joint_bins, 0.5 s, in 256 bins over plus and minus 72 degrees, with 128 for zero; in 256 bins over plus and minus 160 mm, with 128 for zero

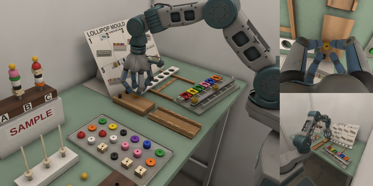R joints 13 -25 40 76 0 64 -44, 680 62 920, 0 0 -100, 56 83 0, 33, tips 0 -26 158, 26 0 157, 0 26 157, -26 0 157. Torso joints 585. Base. Camera 143 758 1434, 51 -68 -52, -79 -62 4

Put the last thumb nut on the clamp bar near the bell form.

128 128 128 128 128 128 127 53 128 128 128 128 128 128 128 128 128 128 128 128 128 128 128 128
